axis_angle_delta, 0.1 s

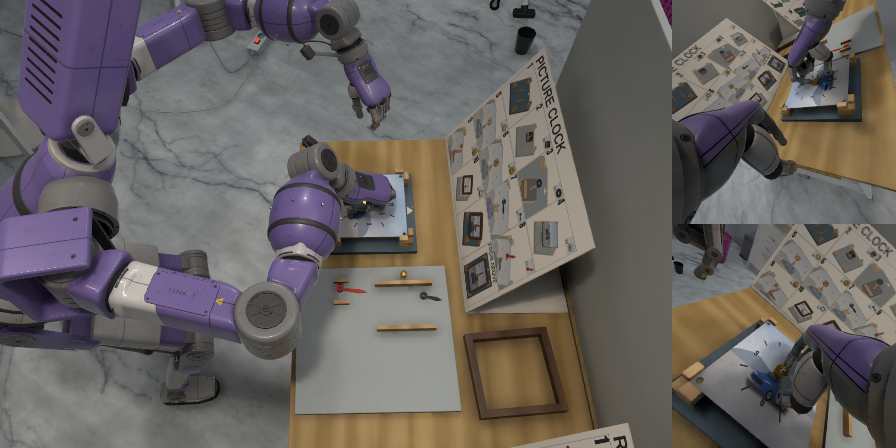R 583 -45 35, 0 0 -100, 100 -1 0, 6, tips 14 32 106, 18 61 108, 7 45 63, -10 43 56. L 616 150 77, 0 0 -100, -49 87 0, 16, tips 15 -25 125, 15 -68 125, 6 -43 74, -10 -41 66. Base. Camera 441 -651 1043, 6 50 -86, 98 -18 -4

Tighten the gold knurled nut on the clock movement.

right position: 0.0 0.4 -0.1; rotation: 0.00 0.00 1.00 1.0; gripper: 0.0; thumb: 0.6 0.6 -0.2; index: 0.1 -0.6 -0.2; middle: 0.0 0.0 0.0; ring: 0.0 -0.1 0.1
left position: 0.1 0.1 0.0; gripper: 1.5; thumb: 0.0 -0.1 0.0; index: 0.0 0.0 0.0; middle: 0.0 0.0 0.0; ring: 0.0 0.0 0.0
base: 0.0 0.0 0.0
